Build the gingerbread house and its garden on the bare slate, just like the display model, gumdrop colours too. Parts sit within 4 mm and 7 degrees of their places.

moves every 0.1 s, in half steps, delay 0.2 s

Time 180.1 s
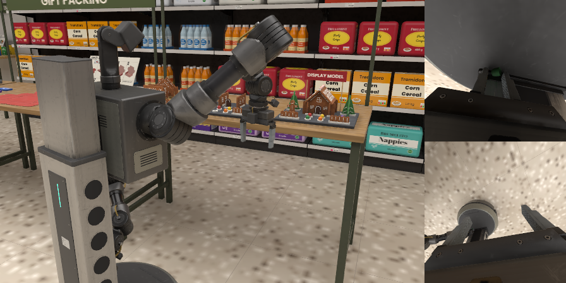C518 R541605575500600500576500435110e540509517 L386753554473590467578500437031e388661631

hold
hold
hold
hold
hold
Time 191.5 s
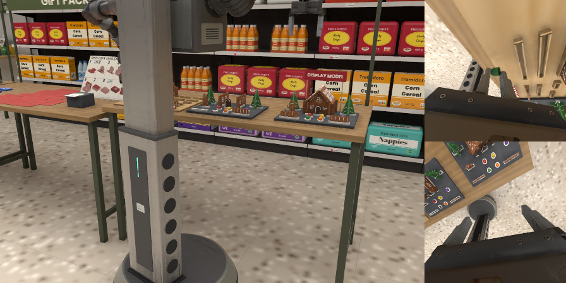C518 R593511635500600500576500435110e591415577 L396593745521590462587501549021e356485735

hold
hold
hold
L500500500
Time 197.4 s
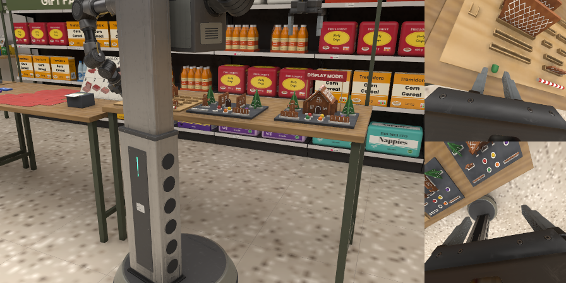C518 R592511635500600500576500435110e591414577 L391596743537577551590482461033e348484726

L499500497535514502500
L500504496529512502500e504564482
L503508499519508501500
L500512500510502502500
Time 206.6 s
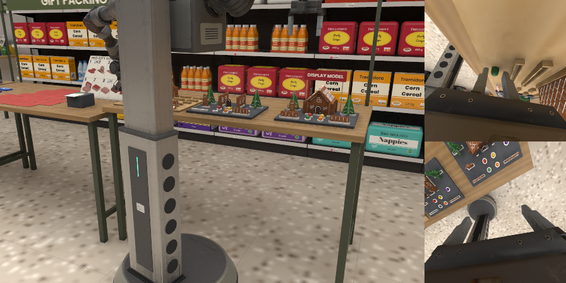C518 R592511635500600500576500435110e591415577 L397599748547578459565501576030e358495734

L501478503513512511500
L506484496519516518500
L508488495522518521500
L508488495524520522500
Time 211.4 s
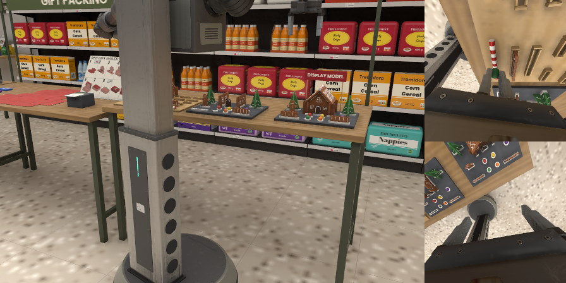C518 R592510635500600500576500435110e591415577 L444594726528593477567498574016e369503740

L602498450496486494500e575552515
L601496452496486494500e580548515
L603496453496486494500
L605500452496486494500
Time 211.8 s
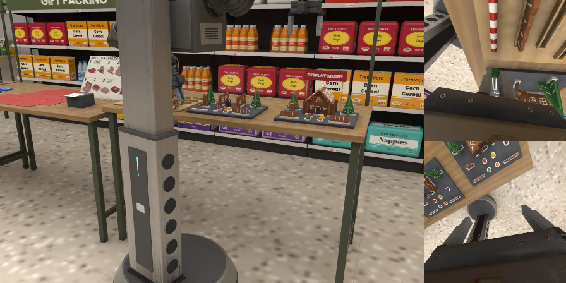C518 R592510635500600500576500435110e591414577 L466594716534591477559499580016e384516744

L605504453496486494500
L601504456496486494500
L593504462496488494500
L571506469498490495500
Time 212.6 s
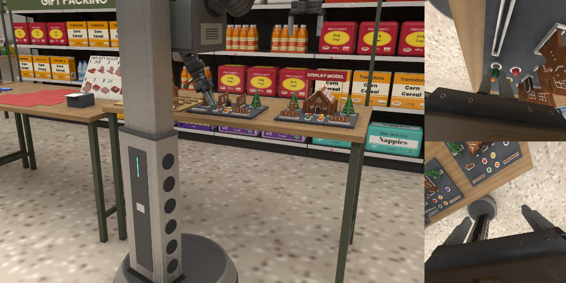C518 R593511635500600500576500435110e591415577 L503595699545587478544500590016e416534741

hold
hold
hold
L499506502
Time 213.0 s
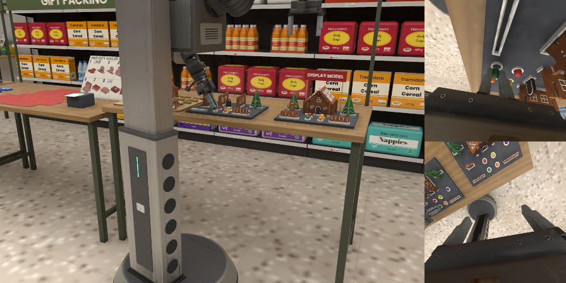C518 R592511635500600500576500435110e591415577 L504597699545587479543500590016e417535740

L499510504
L497512501
L497510501
L498508499
L498504499
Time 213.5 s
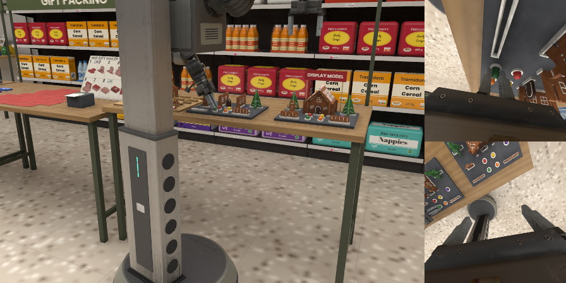C518 R592511635500600500576500435110e591415577 L504599699545587479543500590016e416536740

L498502499502500507500
L498502499505500515500
L500504500511500523500
L500506500513500528500
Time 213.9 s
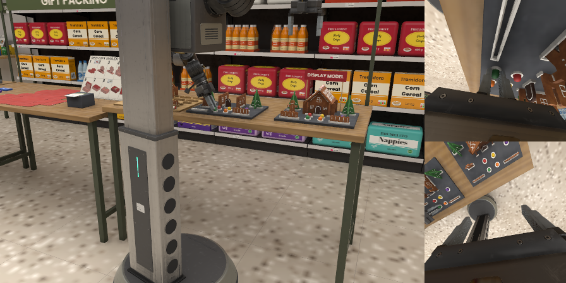C518 R592510635500600500576500435110e591415577 L504600699544587479543500590016e417536739

L501506498512500526500e591476508
L500504500510500519500
L500504500507500511500
hold
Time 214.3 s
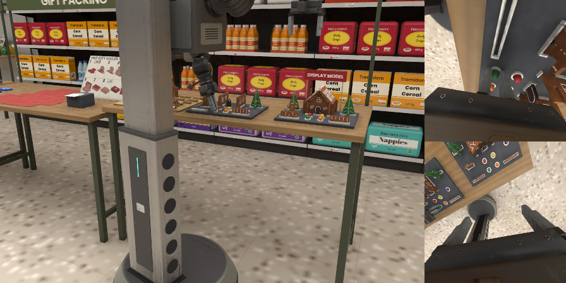C518 R593511634500600500576500435110e591415577 L504601699528595486543500590016e433533741

hold
L499500502
hold
L500500500
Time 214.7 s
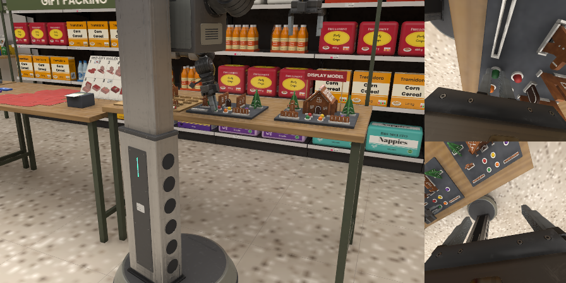C518 R592511634500600500576500435110e591415577 L504601699523597489543499590016e438531741

hold
L500500500500500500514
L500500500500500500511
hold
hold
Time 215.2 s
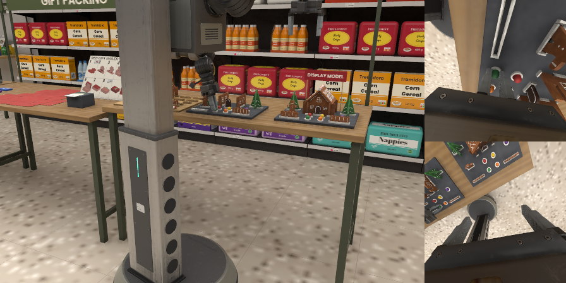C518 R592511635500600500576500435110e591415577 L504601699523597489543500590016e438531741

hold
hold
L497488501500500500497e504482512
L492476504e507466522
L486472508e504460525
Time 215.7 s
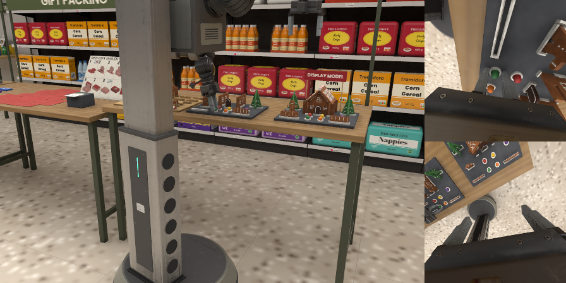C518 R592511635500600500576500435110e591415577 L504601699523597489543499590027e438531741

L479478511500500504500e497462525
L455480528502500507500e483444534
L431484547503500510500e464426544
L413488557505500510500e444428543
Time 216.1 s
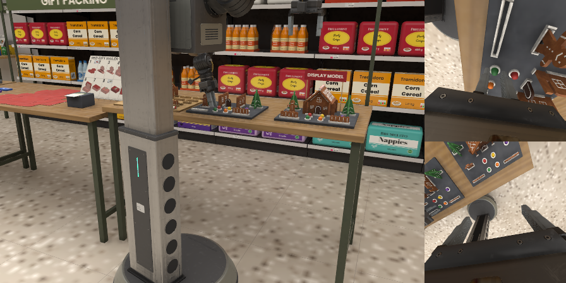C518 R592511635500600500576500435110e591415577 L502596701523597490543500590024e439524746

L402488564505500510500e424444532
L400488563504500512500
L398488563504500512500
L398490563506500513500
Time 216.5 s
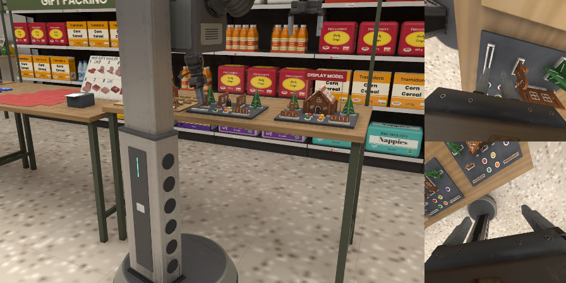C518 R592511635500600500576500435110e591415577 L485593712516598493543499590024e428511754

L398494563506500513500
L402496562506500513500
L410498558505500510500
L426502550505500510500
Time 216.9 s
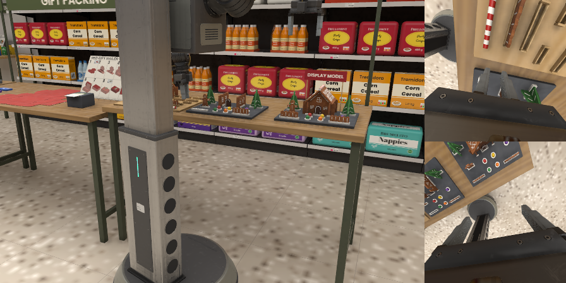C518 R592510635500600500576500435110e591415577 L464591725508600497543500590024e409504756

L444504537504500508500e460484492
L469510521e481490495
L488514508501500503500
L499510502
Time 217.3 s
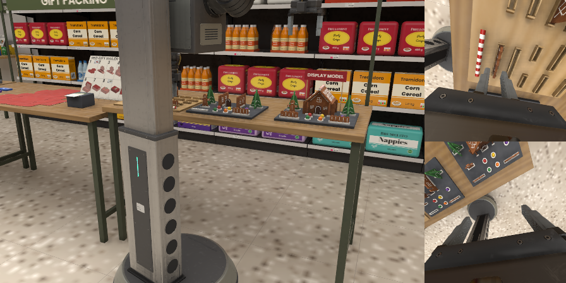C518 R592510635500600500576500435110e591415577 L448591735501600500543500590024e395500754

hold
hold
hold
L500508500
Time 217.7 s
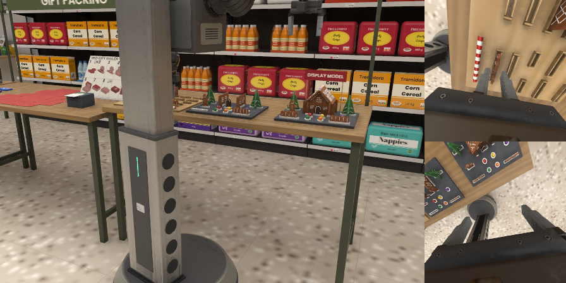C518 R592511635500600500576500435110e591415577 L447593736500600500543500590024e394500754

L503516499
L503524499
L500526500
L497522501
L499516502
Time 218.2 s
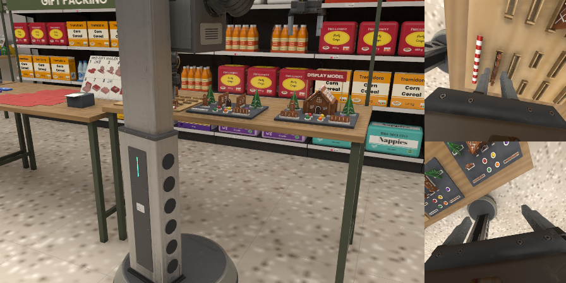C518 R592511635500600500576500435110e591415577 L447596736500600500543500590024e395501753

hold
hold
hold
L500500500500500500476
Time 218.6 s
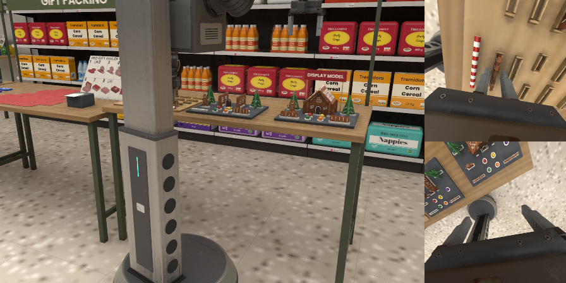C518 R592510635500600500576500435110e591415577 L447600736500600500543500590024e395503753

hold
hold
hold
hold
hold
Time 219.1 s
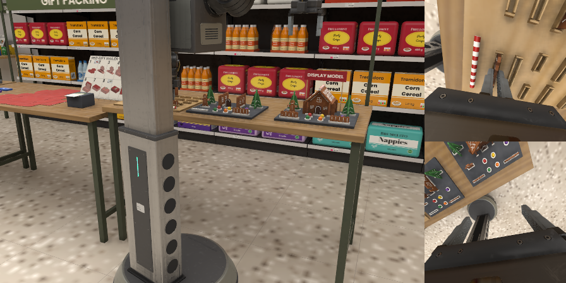C518 R592511635500600500576500435110e591415577 L447600736500600500543500590006e395503753

hold
hold
L501484498
L501468498
L501462498
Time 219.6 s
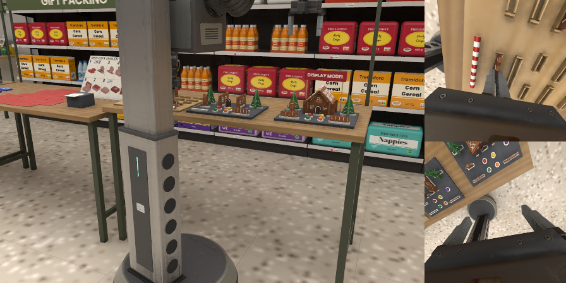C518 R592511635500600500576500435110e591415577 L447600736500600500543500590005e395503753

L504468495
L525472477e534488512
L549476459e573484523
L573484442e618480527
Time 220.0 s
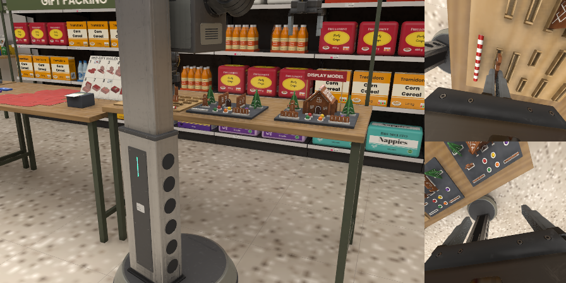C518 R592510635500600500576500435110e591415577 L448593735500600500543500590005e395500754

L586492434e644480521
L593500428e651496507
L591506427e650502492
L585510431e641502482
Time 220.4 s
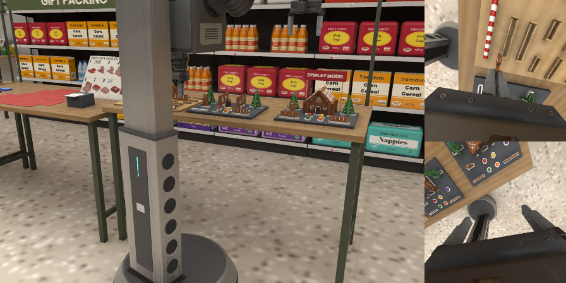C518 R592511635500600500576500435110e591415577 L463590723500600500543500590005e416497758

L576512439e620506474
L561514450e586514474
L545512463
L525514479
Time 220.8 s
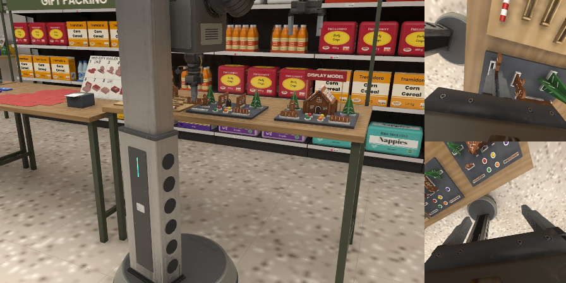C518 R592510635500600500576500435110e591415577 L480592710499600500543500590005e445498755

L507512494
L498508499
hold
hold
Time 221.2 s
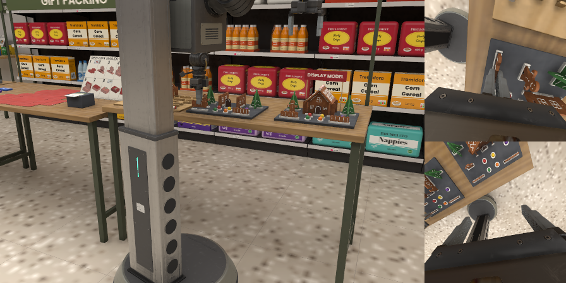C518 R592511635500600500576500435110e591415577 L485595706500600500543500590005e453501751

hold
L503502499
L503504499
L503508499
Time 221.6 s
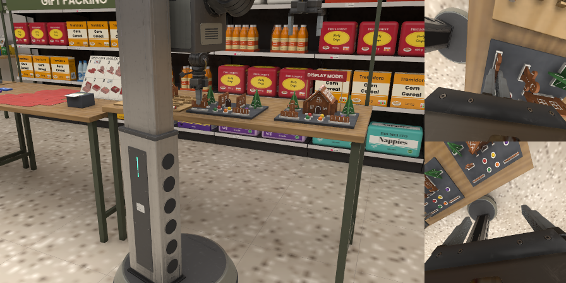C518 R592511635500600500576500435110e591415577 L485595706500600500543500590005e453501751

L500510500
L500512500
L500512500
L500510500
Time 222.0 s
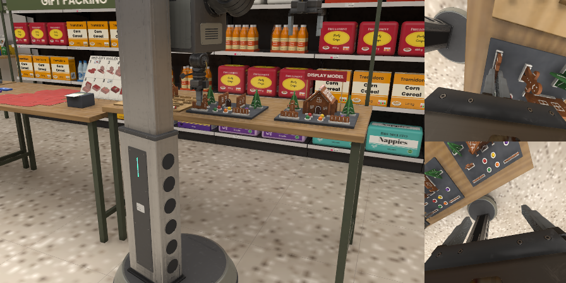C518 R592511635500600500576500435110e591415577 L485597706500600500543500590005e453502751

L500508500
hold
hold
hold
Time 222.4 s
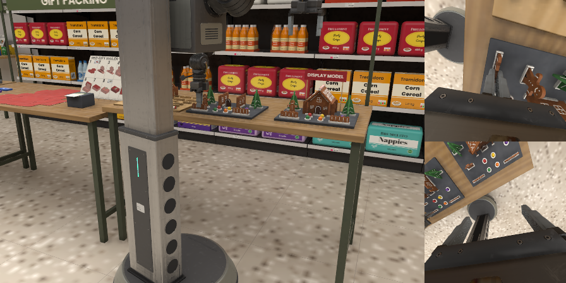C518 R592511635500600500576500435110e591415577 L485599706500600500543500590005e453504751

L500500500500500500515
hold
hold
hold
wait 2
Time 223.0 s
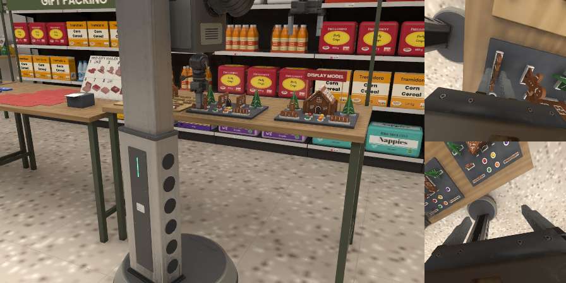C518 R592511635500600500576500435110e591415577 L485599706500600500543500590020e453504750

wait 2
L500486500
L501472498500500500504
L500466500
L499472504
L487474523
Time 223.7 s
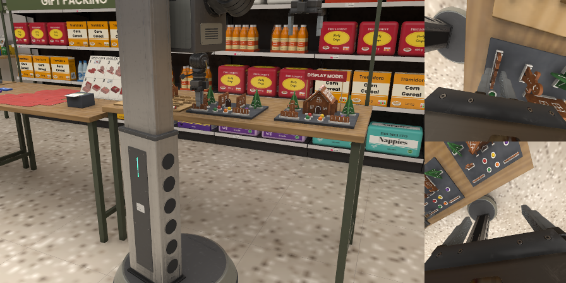C518 R592511635500600500576500435110e591415577 L485596706500600500543500590020e453502751

L474474546
L461476571
L453476587e403462530
L449476596e394460527
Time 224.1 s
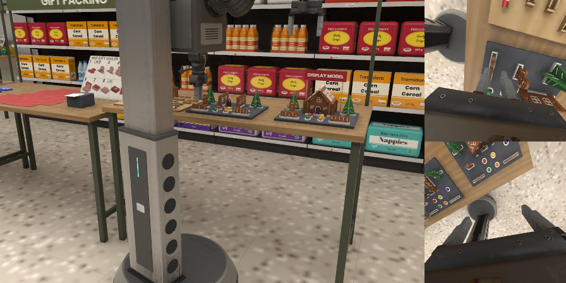C518 R593511634500600500576500435110e591415577 L483590710500600500543500590024e449497754

L449476598e392460520
L449476598e398466511
L447478598e404466505
L449478598e413470500
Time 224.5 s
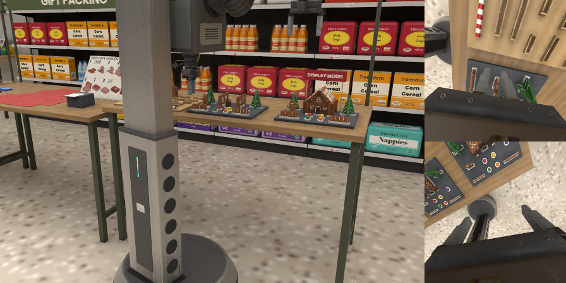C518 R592510635500600500576500435110e591415577 L473585729500600500543500590024e428489759

L448478600e425472496
L446478600e434478493
L447480598e441480491
L447478598e450482490
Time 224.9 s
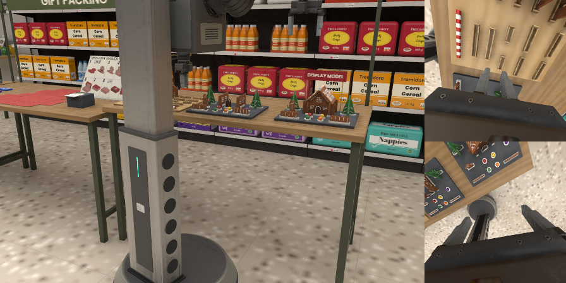C518 R592511635500600500576500435110e591415577 L462581750500600500543500590024e409483759

L449478596e463482491
L453476598e475484497
Re502498501 L454476602e486486497
L452474600e499486497
